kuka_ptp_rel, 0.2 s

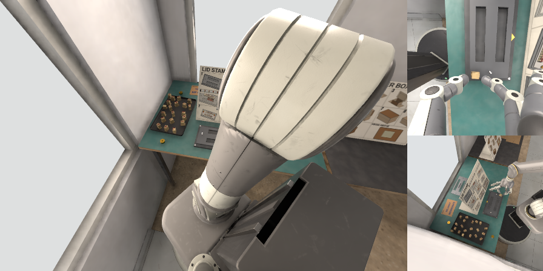R joints 19 -6 -60 136 -9 60 -44, 155 -304 83, 18 10 -98, 56 -83 2, 27, tips 0 -26 176, 30 122 160, 0 24 178, -30 125 157. Torso joints 618. Base. Head -42 54. Camera -7 107 678, 43 -40 -81, -68 -74 0

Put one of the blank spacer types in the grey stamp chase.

PTP_REL {A1 0.69, A2 -1.74, A3 6.22, A4 1.07, A5 -8.36, A6 -2.02, A7 11.09}
GRIP(27.2)
SET_index({index_x 0.0, index_y 1.4, index_z -1.6})
